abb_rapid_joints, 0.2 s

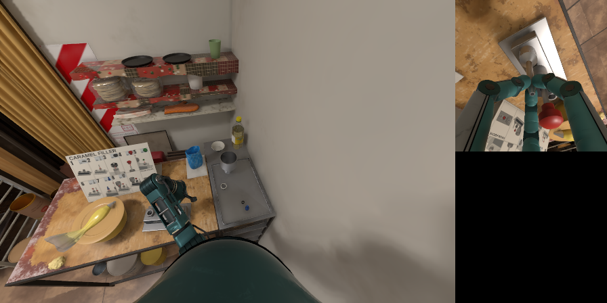R joints -42 20 100 -35 -112 -100, 415 245 1024, -1 17 -99, -62 77 14, 6, tips 0 -10 152, 9 5 153, -12 7 152. Torso joints 840. Base. Head 0 48. Camera 109 0 1733, 67 0 -74, 0 -100 0
MoveAbsJ [-41.5,19.6,99.6,-34.9,-111.8,-100.3], vmax, fine, tool0;
g_MoveTo 5.9;
Set_thumb [0.0,-9.5,151.8];
Set_index [8.9,5.1,152.9];
Set_middle [-12.1,7.0,151.7];
Set_torso [839.5];
Set_base [0.0,0.0,0.0];
Set_head [0.1,48.0];

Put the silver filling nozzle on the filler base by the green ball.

MoveAbsJ [-41.5,18.0,102.1,-33.2,-105.8,-108.5], vmax, fine, tool0;
g_MoveTo 7.3;
Set_thumb [0.0,-11.0,151.7];
Set_index [9.9,5.1,152.4];
Set_middle [-13.6,7.5,151.7];
Set_base [0.1,0.0,0.0];
